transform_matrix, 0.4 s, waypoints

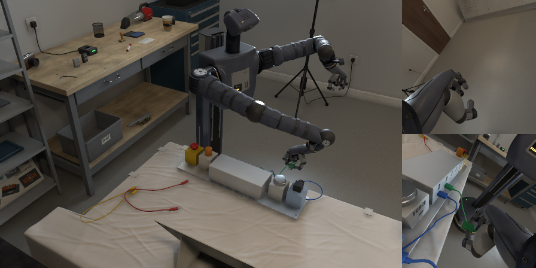R 551 -71 52, 3 -16 -99, -98 -20 0, 4, tips 18 33 106, 19 59 108, 7 45 63, -10 42 56, -22 41 51. L 445 359 267, 9 -16 -98, -32 -94 12, 16, tips 17 -25 107, 17 -69 108, 6 -43 74, -10 -40 66, -21 -39 59. Base. Camera 1279 -1197 1081, -65 52 -55, 63 78 0
right matrix: 0.194 -0.981 0.029 0.551 -0.968 -0.196 -0.157 -0.071 0.160 0.003 -0.987 0.052; gripper: 0.004; thumb: 0.018 0.033 0.106; index: 0.019 0.059 0.108; middle: 0.007 0.045 0.063; ring: -0.010 0.042 0.056; little: -0.022 0.041 0.051
left matrix: 0.943 -0.320 0.093 0.445 -0.303 -0.939 -0.162 0.359 0.139 0.124 -0.982 0.267; gripper: 0.016; thumb: 0.017 -0.025 0.107; index: 0.017 -0.069 0.108; middle: 0.006 -0.043 0.074; ring: -0.010 -0.040 0.066; little: -0.021 -0.039 0.059
base: 0.000 0.000 0.000

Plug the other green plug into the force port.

right matrix: 0.194 -0.981 0.029 0.554 -0.968 -0.196 -0.157 -0.079 0.160 0.003 -0.987 0.052; gripper: 0.000; thumb: 0.021 0.051 0.096; index: 0.022 0.040 0.096; middle: 0.007 0.044 0.063; ring: -0.011 0.043 0.056; little: -0.021 0.041 0.051
left matrix: 0.942 -0.321 0.094 0.445 -0.304 -0.939 -0.163 0.358 0.140 0.125 -0.982 0.267; index: 0.017 -0.070 0.108; middle: 0.006 -0.044 0.074
